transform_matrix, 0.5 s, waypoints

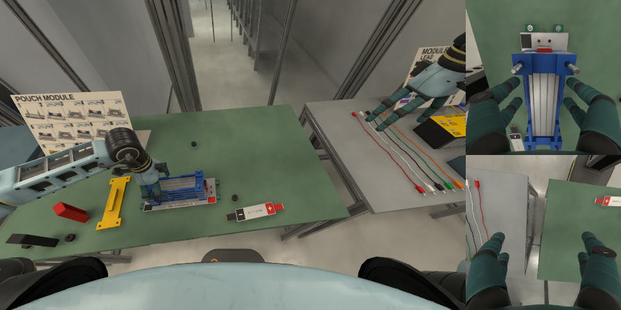R 449 -440 340, 0 0 -100, -25 97 0, 112, tips 19 -66 131, 19 66 131, -19 66 131, -19 -66 131. L 359 257 112, 0 -1 -100, 99 12 0, 69, tips 18 42 131, 19 -43 131, -19 -43 131, -19 42 131. Base. Head 0 54. Camera 126 0 621, 58 0 -81, 0 -100 0
right matrix: -0.969 -0.248 0.001 0.449 -0.248 0.969 -0.001 -0.440 -0.001 -0.002 -1.000 0.340; gripper: 0.112; thumb: 0.019 -0.066 0.131; index: 0.019 0.066 0.131; middle: -0.019 0.066 0.131; ring: -0.019 -0.066 0.131
left matrix: -0.125 0.992 0.004 0.359 0.992 0.125 -0.006 0.257 -0.006 0.003 -1.000 0.112; gripper: 0.069; thumb: 0.018 0.042 0.131; index: 0.019 -0.043 0.131; middle: -0.019 -0.043 0.131; ring: -0.019 0.042 0.131
base: 0.000 0.000 0.000
head: 0.002 0.950

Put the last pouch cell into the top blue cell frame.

right matrix: -0.969 -0.248 0.001 0.449 -0.248 0.969 -0.002 -0.440 0.000 -0.002 -1.000 0.340
left matrix: -0.125 0.992 0.004 0.360 0.992 0.125 -0.006 0.253 -0.006 0.003 -1.000 0.150; gripper: 0.060; thumb: 0.018 0.040 0.131; index: 0.019 -0.037 0.131; middle: -0.019 -0.038 0.131; ring: -0.019 0.038 0.131
